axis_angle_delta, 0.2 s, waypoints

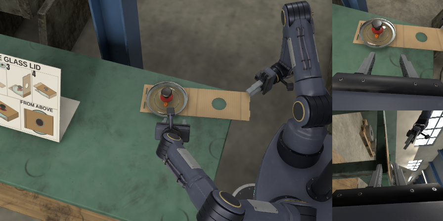R 283 -332 2, 55 84 0, 0 -1 100, 24. L 506 -46 125, 16 -75 -64, -98 -21 0, 55. Camera 290 665 1394, 17 -50 -85, -95 -30 -1

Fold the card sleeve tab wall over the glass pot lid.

right position: 0.5 0.8 0.0; rotation: -0.93 0.24 0.29 1.0
left position: 0.0 0.0 0.0
